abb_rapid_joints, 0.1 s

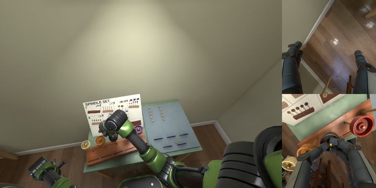R joints -43 9 113 18 -86 156, 399 128 1021, 0 0 -100, -30 -95 0, 0, tips 0 -9 145, 12 10 146, -12 7 146. L joints 54 3 75 -6 -92 -14, 322 558 740, 30 29 -91, -71 -57 -42, 126, tips 0 75 145, 12 -74 147, -12 -74 147. Torso joints 713. Base. Head -9 49. Camera 110 -10 1716, 65 -10 -75, -15 -99 0
T_ROB_R: MoveAbsJ [-43.5,9.4,113.4,18.0,-86.4,155.8], vmax, fine, tool0;
T_ROB_R: g_MoveTo 0.0;
T_ROB_R: Set_thumb [0.0,-9.0,145.4];
T_ROB_R: Set_index [11.5,9.8,146.3];
T_ROB_R: Set_middle [-11.5,6.5,146.2];
T_ROB_L: MoveAbsJ [54.4,3.0,74.9,-5.6,-92.2,-13.8], vmax, fine, tool0;
T_ROB_L: g_MoveTo 126.1;
T_ROB_L: Set_thumb [0.0,75.2,145.4];
T_ROB_L: Set_index [11.5,-74.1,146.5];
T_ROB_L: Set_middle [-11.5,-74.1,146.5];
Set_torso [713.1];
Set_base [0.0,0.0,0.0];
Set_head [-8.7,48.7];

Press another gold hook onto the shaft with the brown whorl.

T_ROB_R: MoveAbsJ [-43.5,9.2,113.1,18.0,-86.0,155.7], vmax, fine, tool0;
T_ROB_R: Set_thumb [0.0,-6.1,144.3];
T_ROB_R: Set_index [11.5,6.7,145.3];
T_ROB_R: Set_middle [-11.5,4.5,145.5];
